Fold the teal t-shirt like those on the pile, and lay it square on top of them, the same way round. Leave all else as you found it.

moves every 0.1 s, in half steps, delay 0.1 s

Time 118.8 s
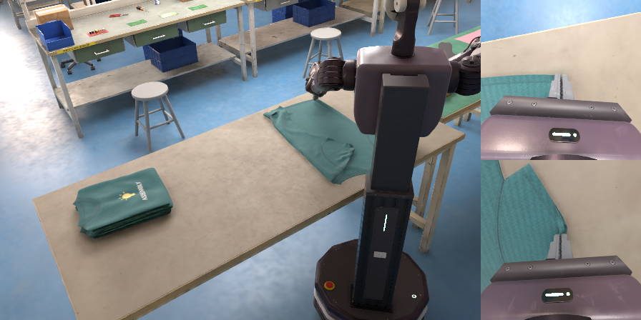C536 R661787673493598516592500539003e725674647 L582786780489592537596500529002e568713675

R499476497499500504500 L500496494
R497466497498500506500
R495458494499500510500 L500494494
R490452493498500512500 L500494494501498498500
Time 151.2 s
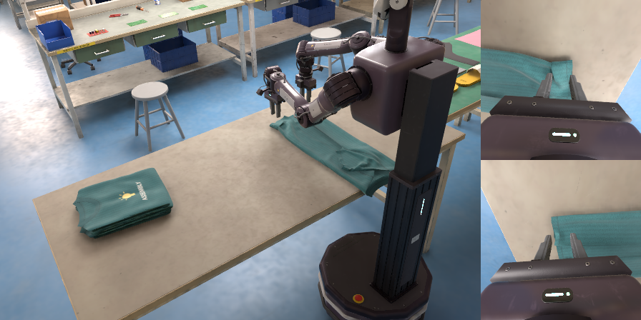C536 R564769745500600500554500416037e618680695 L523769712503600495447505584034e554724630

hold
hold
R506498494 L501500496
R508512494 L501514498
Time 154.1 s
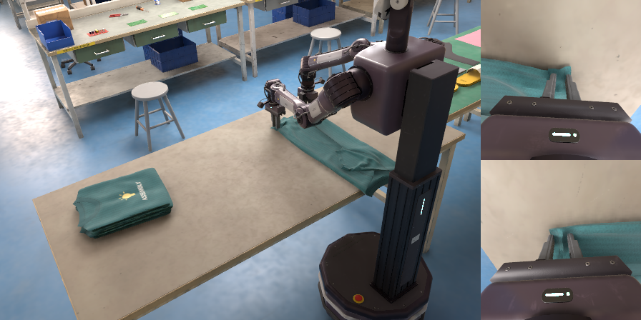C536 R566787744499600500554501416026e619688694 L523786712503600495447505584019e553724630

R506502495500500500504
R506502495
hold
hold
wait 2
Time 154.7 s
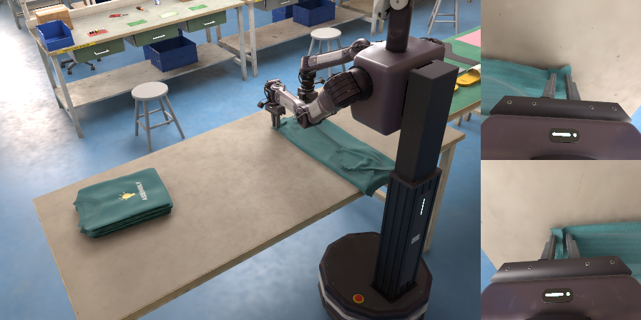C536 R566786744499600500554500416021e619688694 L523786712503600495447505584019e553724630

R510502488501500498490 L505506491500500500491
R513502485501500498490 L509506486500500500491
R510500486500500500490 L508504488500498500491
hold
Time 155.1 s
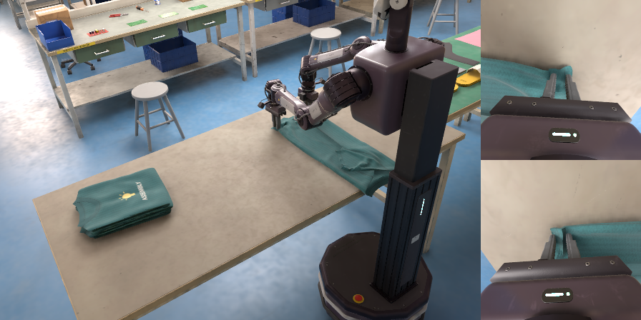C536 R567786743500600501554501416021e621685697 L524786711503600496446505584009e554726628

L502506494500500500495
L501506496500500500495
hold
hold
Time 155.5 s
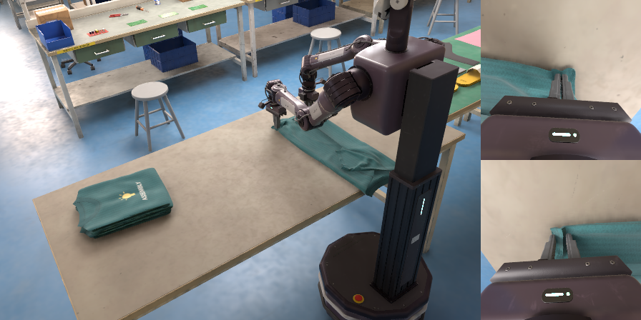C536 R567786742500600501554501416016e621685697 L524786711503600496446505584002e554726628

R504502495500500500494
R504502495500500500494
hold
hold
L501494496500500500540
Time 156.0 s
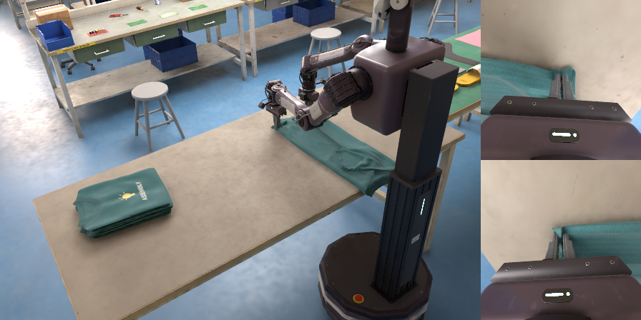C536 R567786742500600501554501416009e621685697 L524786711503600496446505584002e554726628

L501482496500500500540
L501478498500500500540
R506502495 L500476500500500500540
L496482513495500496534
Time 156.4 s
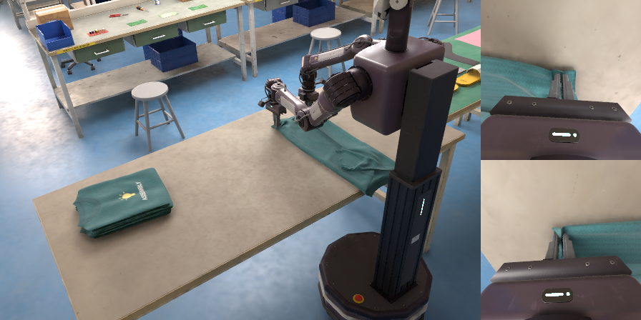C536 R567786742500600501554501416009e621685697 L524783711503600495446506584010e555727628

L491490522490500493500
L493496515491500495500
L501502503
L503510497
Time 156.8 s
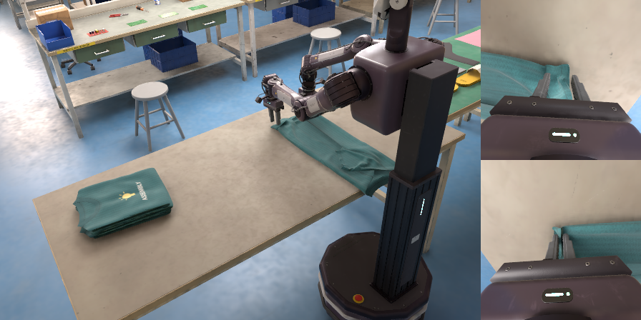C536 R567786743500600500554501416008e622685698 L523781714506599490446512584042e552718635

L501516496
L501516496
L501514496
L501512496
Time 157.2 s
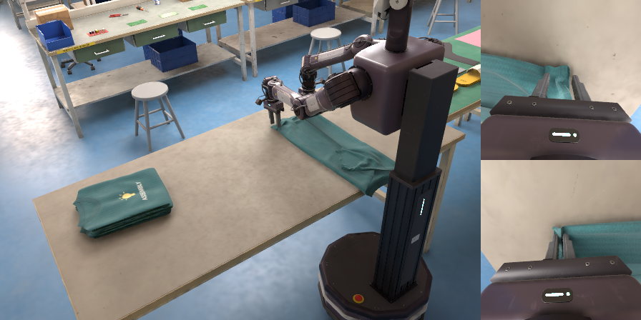C536 R567786742500600501554501416008e622685698 L523784714506599490447512584044e551717635

L503510497
L503506497
hold
hold
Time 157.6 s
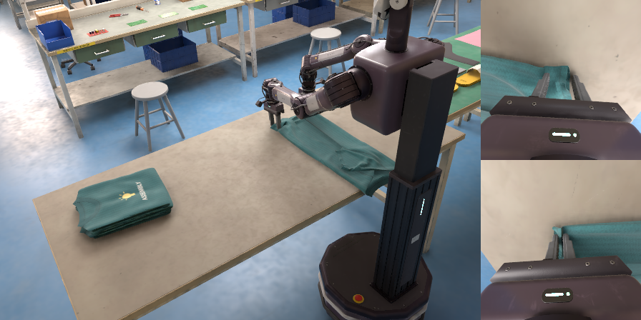C536 R567786742500600501554501416008e622685698 L523786714506599490447512584044e551717635

L505502491499500497486
L508502488497500497500
L507502490
L505502491498500499500
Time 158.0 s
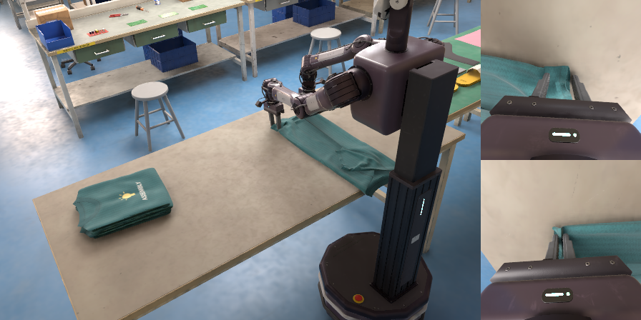C536 R567786742500600501554501416008e622685698 L523786713508599488447514583044e551717636

L504502493
hold
hold
hold
L503500497500500500488
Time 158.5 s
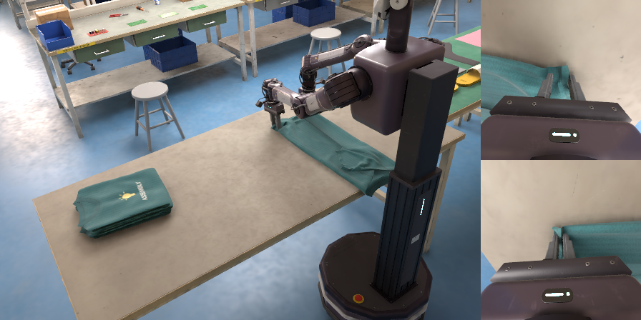C536 R567786742500600501554501416008e622685698 L524787713508599487447515583031e551716636

L507500492497500497500
L508502488493500496500
L505502489495500496497
hold
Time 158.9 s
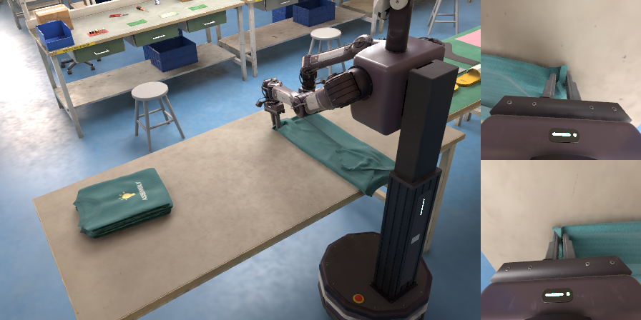C536 R567786742500600501554501416008e622685698 L524786712510598485447518583020e551715637

hold
hold
hold
L505502489500500500491
L509502486500500500491
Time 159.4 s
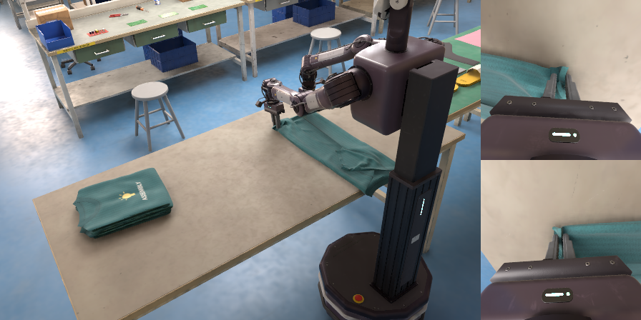C536 R567786742500600501554501416008e622685698 L525786712511598484447519583011e551714637

L506502487
hold
hold
hold
R509496490 L505496489503500503500
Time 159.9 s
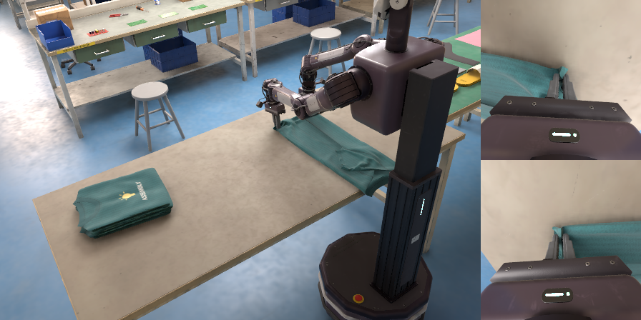C536 R567786742500600501554501416008e622685698 L525786711511598484447519583007e551717635

R514486483 L510486482507500504500
R520474475502500501500 L514476475510500507500
R522464469507500504500 L518468470514500510495
R524458463510500507500 L522462463517500512500
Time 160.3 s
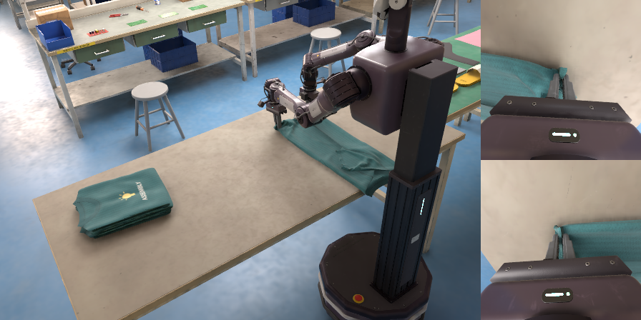C536 R569784740500600501554501416008e627680703 L526784708507599489447513584007e555726629

R528454458514500509500 L525456460521500513500
R526454456515500511500 L526454458522500515500
R523456459514500510500 L523458459521500513500
R514474475 L514474475512500508500
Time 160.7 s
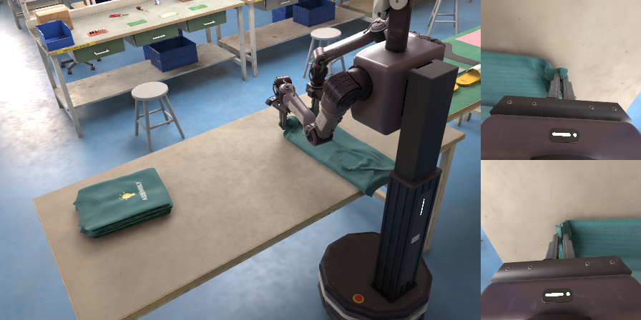C536 R575774732493599511553514416008e645671711 L532775700497600505447494584004e562738614

R503492490502500501500
L498500499500500500500
hold
R503498497
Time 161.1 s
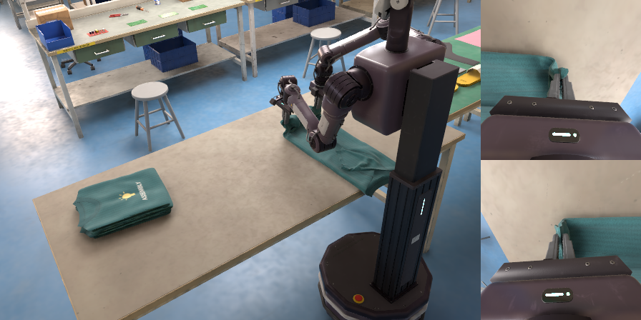C536 R576771729490598515553518417008e648668712 L533772698494599510447488584004e564741609

hold
hold
hold
hold
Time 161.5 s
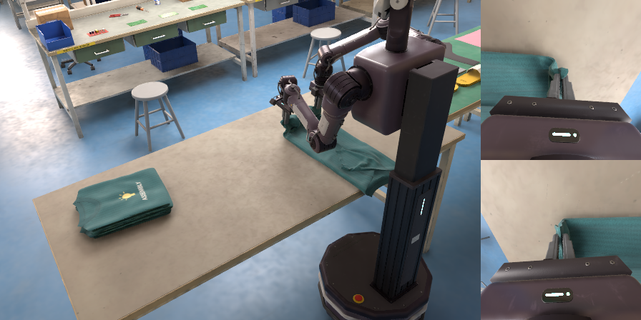C536 R576771729490598515553518417008e649668712 L534771697494599510447488584004e564741608

hold
hold
hold
R505488489502500501500 L505490489507500504500
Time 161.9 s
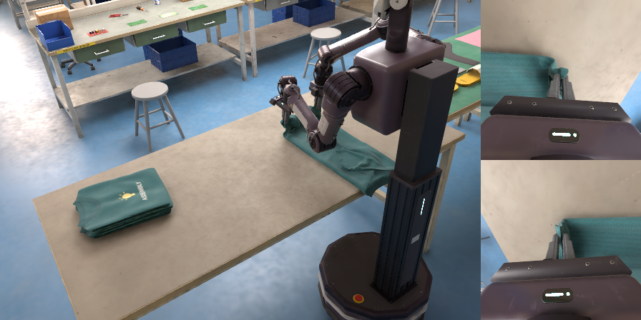C536 R576771729490598515553517417008e649668712 L533771697494599510447488584004e564741608

R512478481506500502500 L510478480514500509500
R520466469511500505500 L518466468516500509500
R525456460514500509500 L524456462516500509500
R529450453515500511500 L528450456517500512500
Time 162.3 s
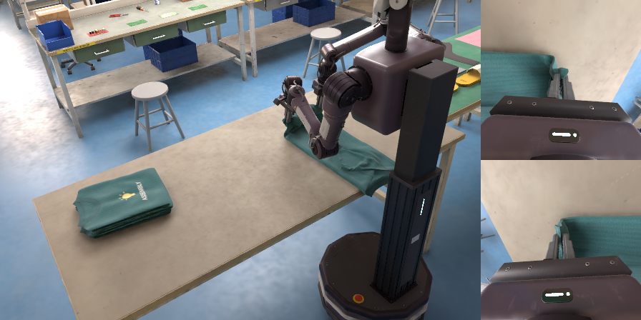C536 R579766724487597520552524418008e653666713 L536766693488597520448477582004e565744601

R532446451517500512500 L529446453517500512500e490512436
R532444449519500512500 L530446451519500512500e484510436
R531446449520500510500 L528446450519500512500e481506440
R527450452518500510500 L527448454518500510500e477500445
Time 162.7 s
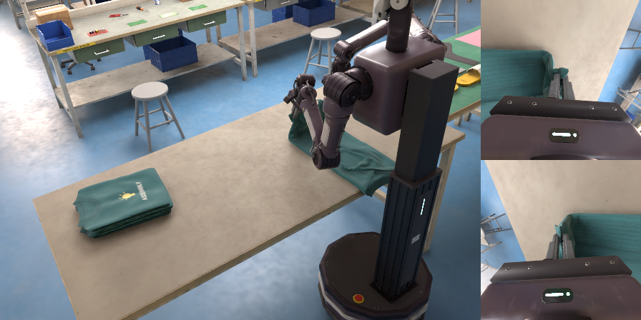C536 R586754713478592533549539422008e663660714 L543754683479592533451461578004e564747587

R524454457516500509500 L523454459516500509500e474496454
R521462465514500509500 L518464468512500508500e472494462
R517472474510500507500 L516472476510500507500e473492471
R509484486507500504500 L509484486e484494485
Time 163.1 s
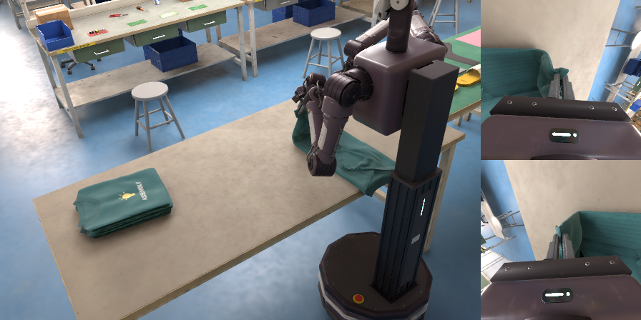C536 R592744704471585544546552428007e666654712 L548744674472585544454448572004e557746574

L504496495502500501500e495500496
Le501502503
hold
hold
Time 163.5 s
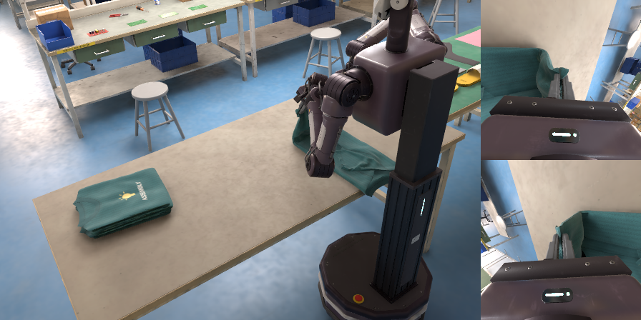C536 R592744704471585545545553429007e665654712 L549744674472585545454447572004e556746573

L499498497
R501498498
R500498500 L498498499 B499500500
R497498501 L499498502 B498500500
R497498501 L499498504 B497500500
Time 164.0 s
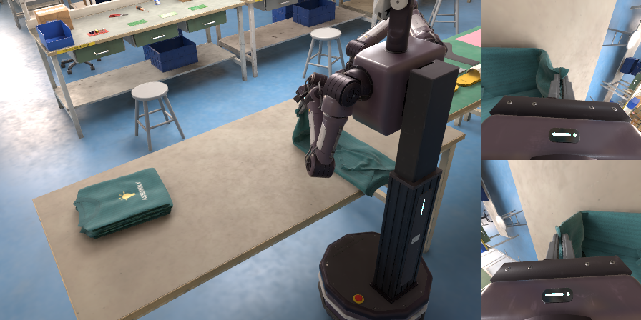C536 R592744704471585545546553429007e665654712 L548744674472585545454447572004e557746573

R497500503 L497500503 B496500500
R496500505 L496498505 B495500500
R496498507 L496498507 B495500500
R495498509 L493498508 B494500500
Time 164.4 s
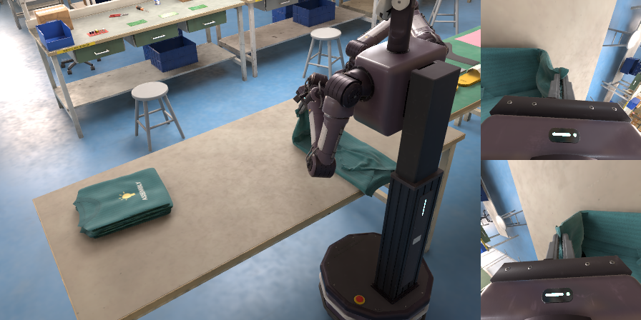C536 R592744704471585545546553429007e667654710 L548744674472585545454447572004e558746573

R495498509 L493500510 B493500500
R495498509 L493498510 B493500500
R493498510 L493498510 B493500500
R490500514 L492498512 B492500500
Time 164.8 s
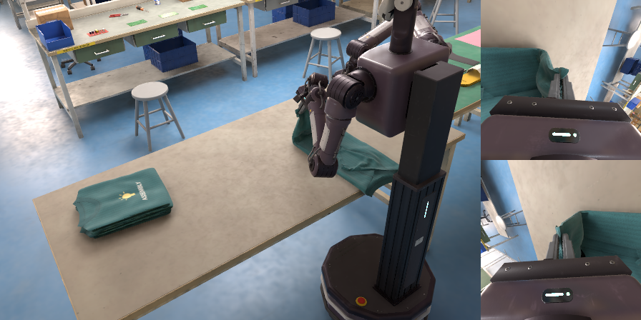C536 R592744704471585545546553429007e668654709 L548744674472585544454447572004e560746573

R490500514 L491498514 B490500500
R491498514 L490498514 B490500499
R491496514500500500500 L490498514 B490500499
R488498517 L488498517 B489500500
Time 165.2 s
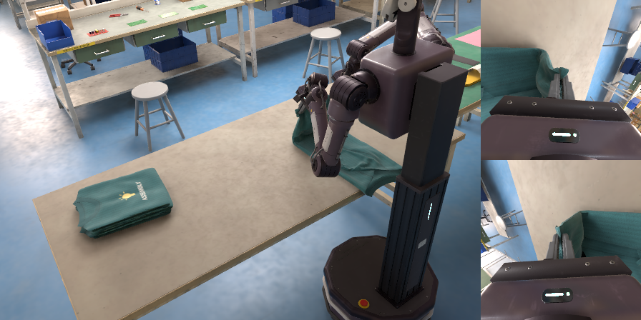C536 R592744704471585545546553429007e671655705 L548744674472585544454448572004e562746573

R486498519 L488500519 B488500500
R486498517 L488500517 B488500500
R488498517 L488498517 B487500500
R487498521 L485496521 B486500500
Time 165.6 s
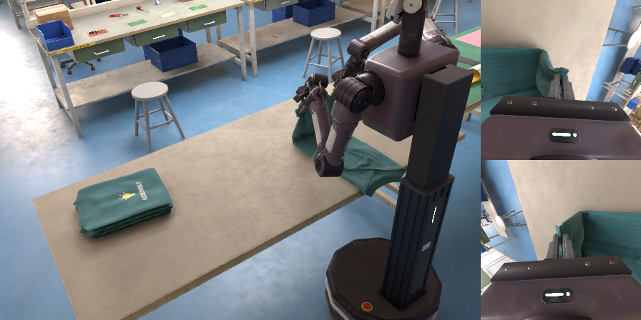C536 R592744704471585545546553428007e673655701 L548744674472585544454448572004e565746573

R487498521 L485498521 B486500500
R485498521e492498500 L485498521 B486500500
R485498522 L485498522 B486500500
R484498524 L484498524 B485500500
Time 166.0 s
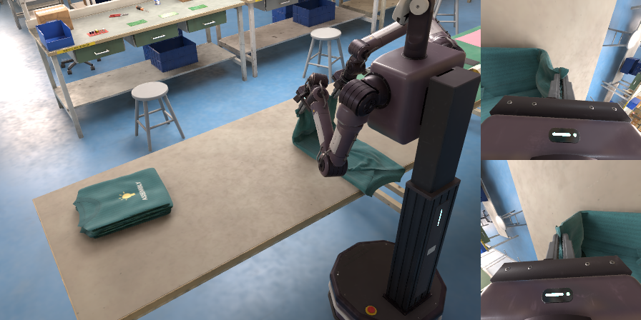C536 R592744704471585545545553428007e676656696 L548744674472585544454448572004e568745573

R484498524 L484498524 B485500500
R485498522 L484498524 B484500499
R485498522 L484498524502498501500 B484500499
R484498524 L484498524 B484500500
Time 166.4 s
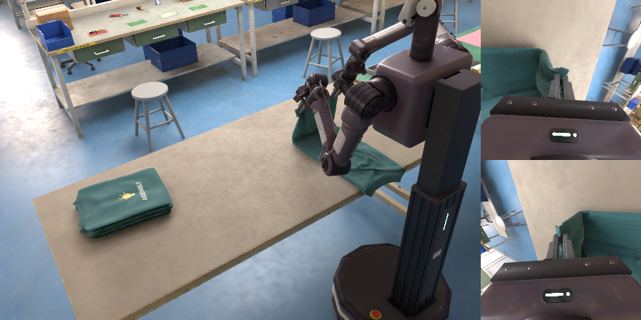C536 R592744704472585545545553428007e679656689 L548744674472585544454448572004e572744572

R482496526 L482498524 B483500500
R481498528 L482498526 B483500500
R483498526 L482498526 B483500500
R483498526e480500498 L482498526 B483500500
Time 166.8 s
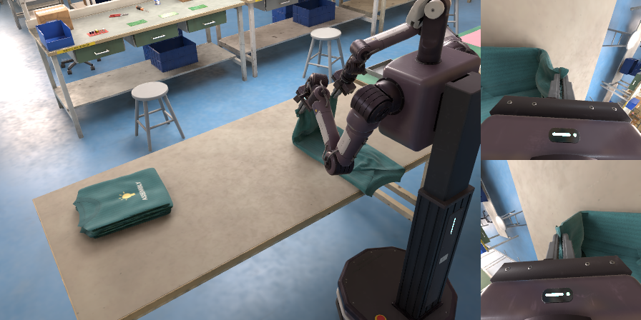C536 R592744704472585545545553428007e680657684 L548744674472585545454447571004e574743572

R482498526 L483500526 B483501500
R482496526 L483498526 B483501500
R481496528 L481498528 B482500500
R483498526 L482496526 B482500500
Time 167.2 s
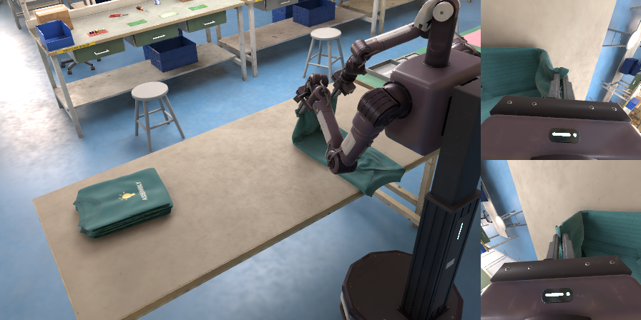C536 R591744704471585545545553428007e680657678 L548744674472585545454447571004e576740571

R483498526 L483496526 B483500499
R481498528 L482498526 B483500499
R481498528 L481498528 B483500500
R483498526 L482498526 B483500500
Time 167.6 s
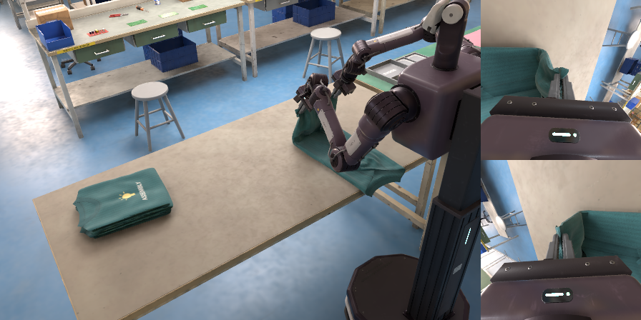C536 R592744704472585545545553428007e681659671 L548744674472585545454447572004e579738570

R484496524 L482498524 B483500500
R484498524 L483498526 B483500500
R484498524 L483496526 B484500500
R483498526e473504494 L484498524 B484500500
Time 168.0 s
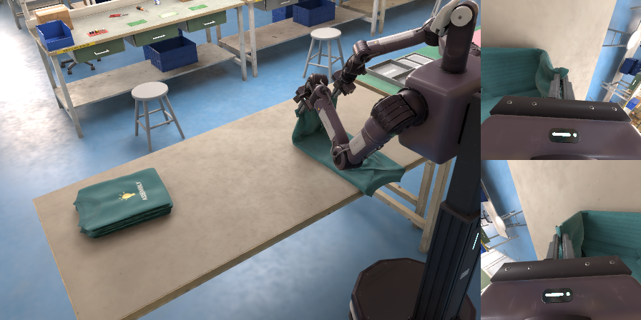C536 R592744704472585545545553428007e681660664 L548744674472585545454447572004e581734568

R483498526e471504493 L484498524 B484500500
R484496524e473508494 L485498522 B484500499
R485496522e473510494 L485496522 B485500499
R485498521 L485496522 B485500500
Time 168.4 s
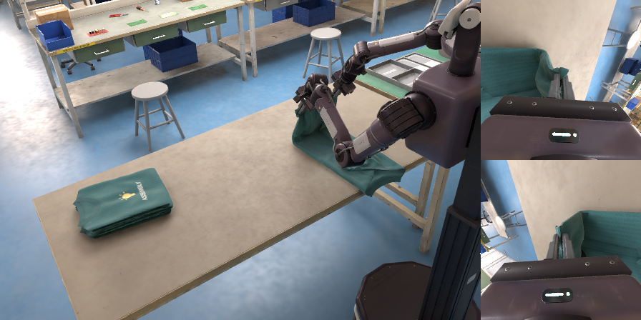C536 R592744704472585545545553428007e680661655 L548744674472585545454447572004e583729567

R485500521 L485498521 B485500500
R487500521 L485500521 B486500500
R488496519 L485496521 B487500500
R488498519 L486498519 B487500500
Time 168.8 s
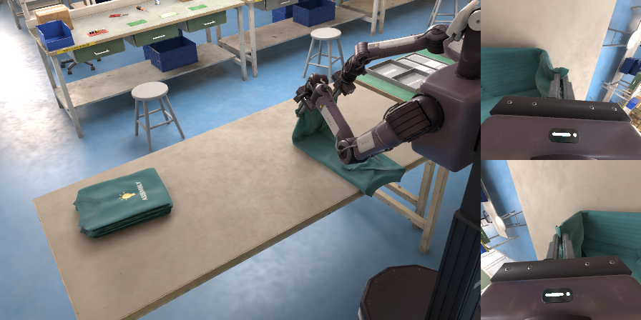C536 R592744704472585545545553428007e679662650 L548744674472585545454447572004e585726566

R488498519 L488498517 B487500500
R490496518 L489496515 B488500500
R489496515 L491496516 B489500500
R491498516 L488496517 B489500500
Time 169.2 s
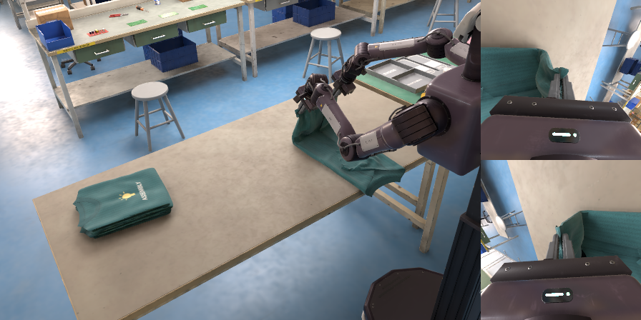C536 R591744704472585545545553428007e678664644 L548744674472585545454447572004e586722565

R491500514 L489498515 B490500500
R492498512 L492498512 B490500499
R493498510 L495498511 B491500499
R495496511 L493496510 B492500500
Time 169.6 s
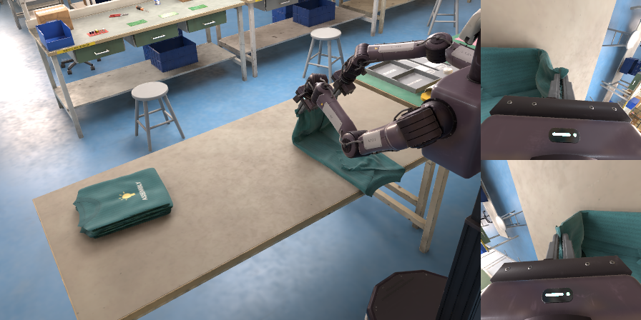C536 R592744704472585545545553428007e675667636 L548744674472585545454447572004e588717564

R495496509 L493496510 B493500500
R495498509 L493498508 B493500500
R498500508 L496500507 B494500500
R499498504 L496498507 B494500500
